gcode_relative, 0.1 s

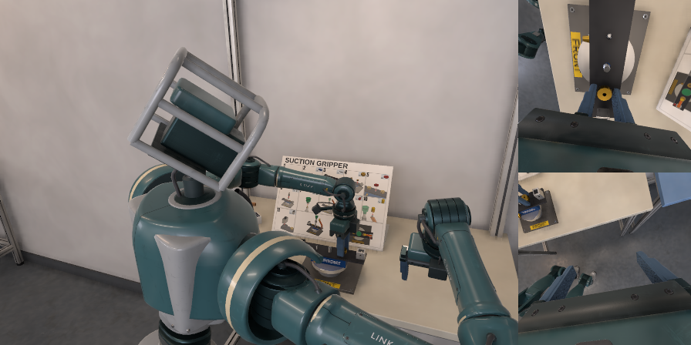R 399 -300 1104, 34 18 -92, 47 -88 1, 110. L 539 79 922, 0 0 -100, 93 36 0, 29. Base. Camera -257 -634 1644, 52 76 -39, 81 -59 -6

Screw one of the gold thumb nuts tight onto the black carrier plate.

T2 G91 G1 X0.0 Y0.0 Z0.0 A0.0 B0.0 C0.0 S0.4
